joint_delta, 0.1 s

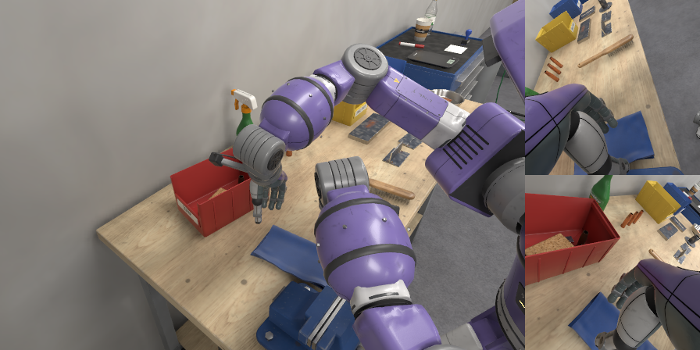R joints -35 142 57 91 -76 102 -22, 505 -254 159, 8 16 -98, -40 -90 -18, 45, tips 15 17 124, 21 77 126, 4 76 125, -13 78 121. L joints 116 6 -79 95 103 -76 -24, 363 -144 159, 8 16 -98, 40 90 18, 45, tips 15 -17 124, 21 -77 125, 4 -77 125, -13 -77 122. Torso joints 439. Camera 563 301 698, -8 -78 -62, -99 10 0

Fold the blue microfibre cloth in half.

done
